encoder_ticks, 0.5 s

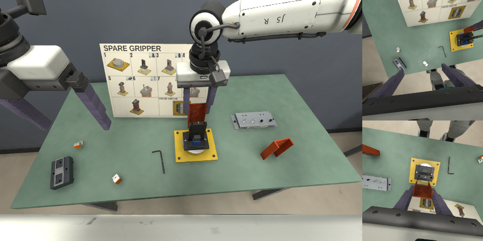R joints 107 18 -111 91 -74 75 65, 463 -52 970, 0 0 -100, -7 100 0, 57. L joints 116 61 -94 127 -69 97 -113, 334 238 1079, 0 0 -100, 0 -100 0, 128. Torso joints 396. Base. Head 0 54. Camera 143 0 1355, 58 0 -81, 0 -100 0
3266,2247,788,3089,1211,2899,2783,57,3363,2746,983,3498,1265,3156,763,128,396,0,0,2048,2049,2667

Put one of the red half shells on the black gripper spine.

3266,2258,763,3160,1187,2856,2838,47,3362,2747,982,3499,1264,3156,763,128,397,0,0,2048,2049,2666
